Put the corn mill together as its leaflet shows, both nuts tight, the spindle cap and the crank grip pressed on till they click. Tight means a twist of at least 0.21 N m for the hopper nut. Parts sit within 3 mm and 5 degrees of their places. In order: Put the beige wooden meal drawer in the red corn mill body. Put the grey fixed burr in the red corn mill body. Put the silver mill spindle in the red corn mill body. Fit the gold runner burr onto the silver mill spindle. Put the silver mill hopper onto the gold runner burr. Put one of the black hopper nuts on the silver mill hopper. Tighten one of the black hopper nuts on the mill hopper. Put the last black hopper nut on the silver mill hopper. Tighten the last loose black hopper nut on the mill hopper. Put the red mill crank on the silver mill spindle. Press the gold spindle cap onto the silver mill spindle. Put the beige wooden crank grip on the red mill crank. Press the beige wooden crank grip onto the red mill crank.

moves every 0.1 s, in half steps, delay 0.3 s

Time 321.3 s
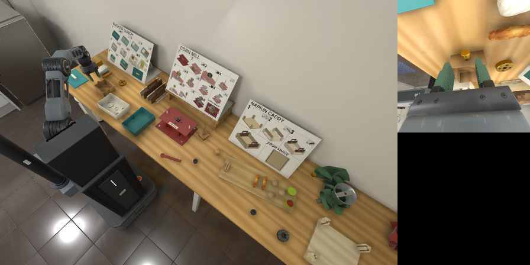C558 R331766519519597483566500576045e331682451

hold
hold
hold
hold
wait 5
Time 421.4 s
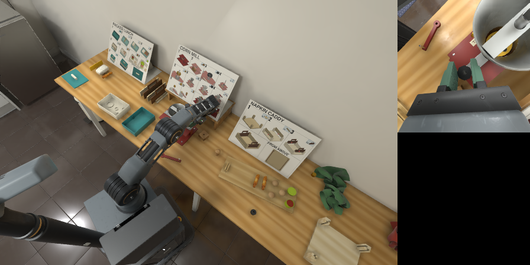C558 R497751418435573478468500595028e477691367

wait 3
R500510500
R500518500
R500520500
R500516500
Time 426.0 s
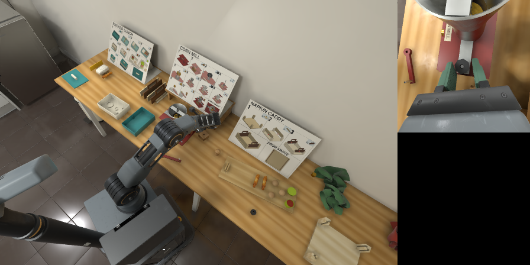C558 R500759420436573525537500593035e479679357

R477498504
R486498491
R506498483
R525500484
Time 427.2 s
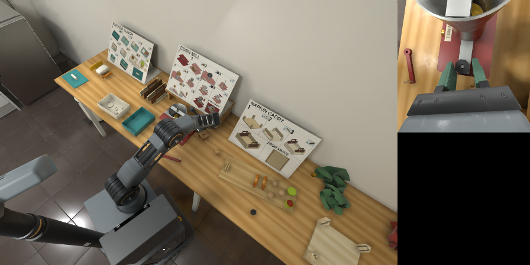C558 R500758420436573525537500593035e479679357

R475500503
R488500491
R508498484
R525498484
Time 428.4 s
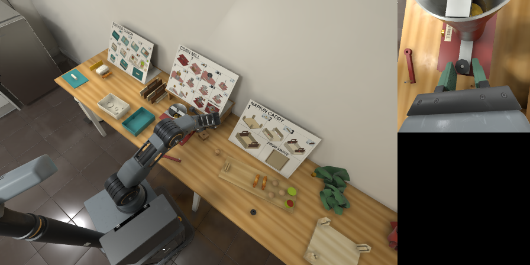C558 R500758420436573525537500593035e479679357

R475500503
R486500491
R506500483
R523500485
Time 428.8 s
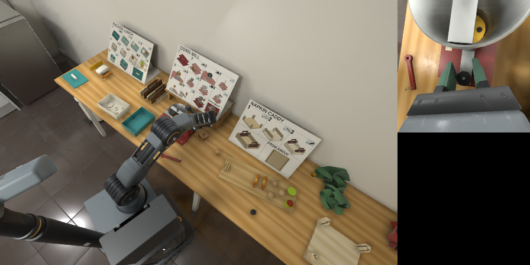C558 R494759422437573525538501593035e476677358

R519500488
R507500492
hold
hold
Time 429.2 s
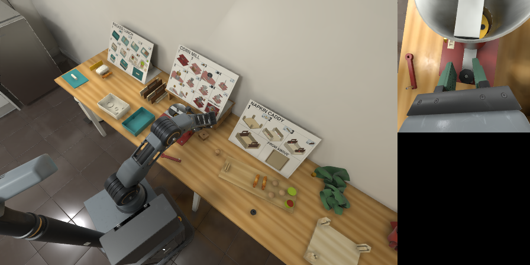C558 R496759420437573526537500593035e476676357

R514500490
R524500488
R523500496
R511500511
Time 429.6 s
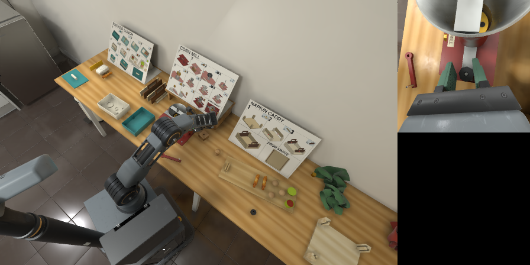C558 R496759420437573526537500593035e476676357

R493500519
R477500517
R467500520501500498500
R468498518
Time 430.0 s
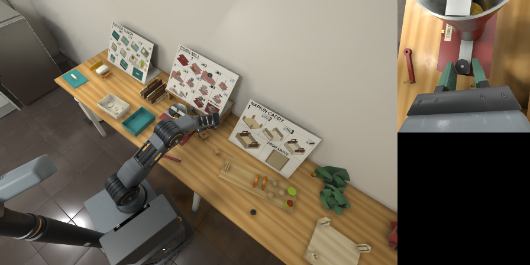C558 R500759420436573525537500593035e479679357

R477498504
R486498491502500501500
R506498483
R525500484
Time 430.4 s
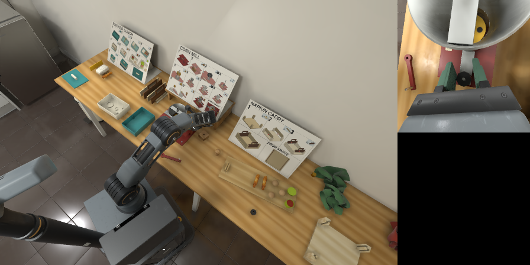C558 R495759422437573525537501593035e476677359

R532500482
R532500484
R525500497
R511498511
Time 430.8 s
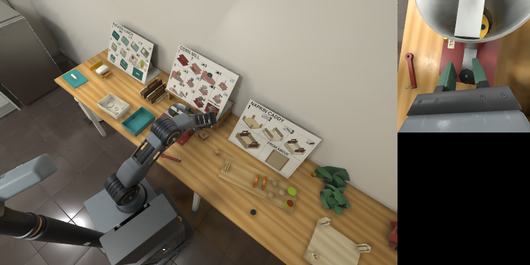C558 R496759420437573525537500593035e476676357

R492500516
R475500514
R470498517
R468498516
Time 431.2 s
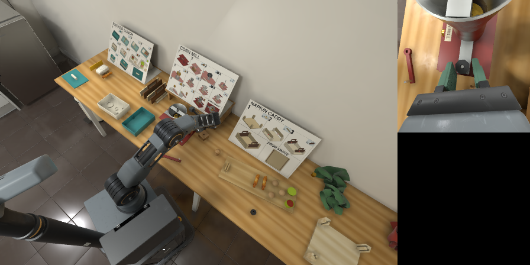C558 R500758420436573525537500593035e479679357

R475498503
R486500491
R506500483
R525500486
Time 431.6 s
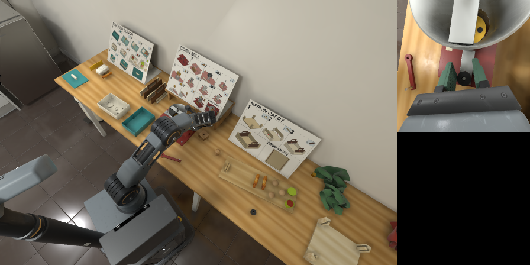C558 R494758422437573525537500593035e476677358

R534500483
R534500485
R527498495
R514498509
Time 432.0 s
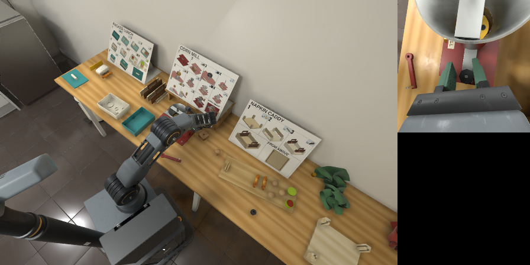C558 R496759420436573525537500593035e476676357

R492500516
R475502516
R468500518
R466500517
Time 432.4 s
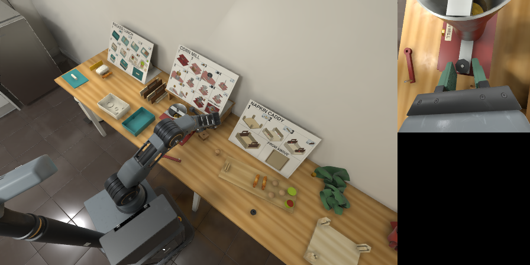C558 R500758420436573525537500593035e479679357

R473500505
R484500492
R508500484
R527498485
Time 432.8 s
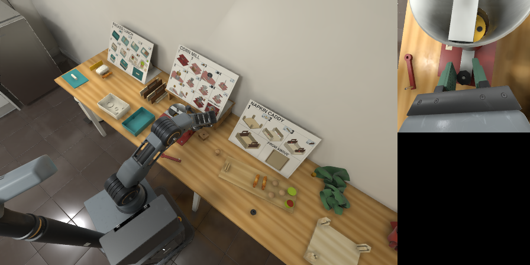C558 R494758422437573525537500593035e476677358

R527498491
R515498499
hold
hold
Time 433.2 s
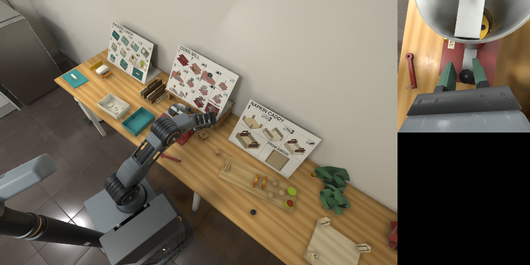C558 R496758420436573525537500593035e476676357

hold
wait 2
R500500500500490500500
R498500499500478500500
R498502499500472500500
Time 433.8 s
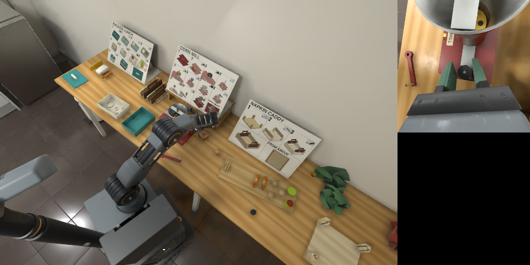C558 R497758420437573525537500593034e477677357

R498502499500474500465
R500500500500484500500
hold
hold
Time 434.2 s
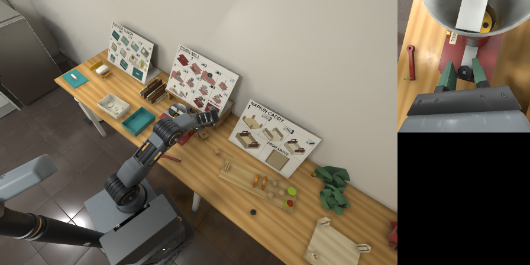C558 R497758420434573516524500597034e478680359

hold
hold
hold
R500500500
